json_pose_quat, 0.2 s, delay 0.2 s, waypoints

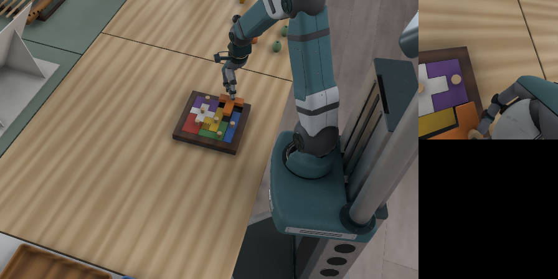R 285 -322 75, -20 51 -84, 33 -77 -54, 9, tips 23 16 126, 20 40 113, 5 40 64. Base. Camera 297 764 1151, 3 -63 -78, -99 -10 4
{"arm": {"position": [0.285, -0.322, 0.075], "rotation": [0.280, -0.940, -0.188, 0.049], "gripper": 0.009, "thumb": [0.023, 0.016, 0.126], "index": [0.020, 0.040, 0.113], "middle": [0.005, 0.040, 0.064]}, "base": [0.000, 0.000, 0.000]}

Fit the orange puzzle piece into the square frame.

{"arm": {"rotation": [0.279, -0.941, -0.184, 0.049], "gripper": 0.000, "thumb": [0.023, 0.027, 0.124], "index": [0.019, 0.034, 0.109]}}
